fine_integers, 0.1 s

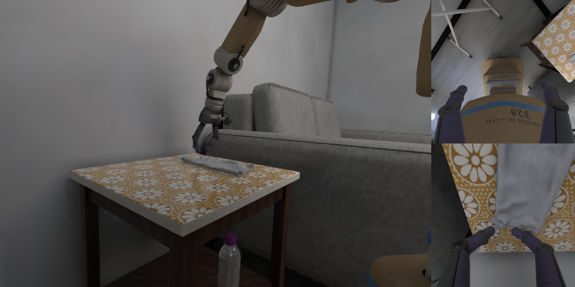R 353 -707 540, 18 -18 -97, 75 67 2, 29, tips 0 -23 146, 0 23 147. L 284 -10 919, 0 0 -100, 0 -100 0, 126, tips 0 75 146, 0 -74 147. Camera 386 98 650, -9 -99 -11, -100 9 3
35326,-70687,54010,11841,26392,-1349,2870,0,-2267,14632,0,2263,14658,28404,-982,91879,31416,-2,-59,12610,0,7457,14601,0,-7405,14655

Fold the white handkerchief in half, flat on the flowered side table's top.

35283,-70584,53484,11859,26385,-1355,2878,0,-2274,14630,0,2251,14664,28397,-974,91878,31417,-2,-58,12610,0,7457,14601,0,-7405,14655
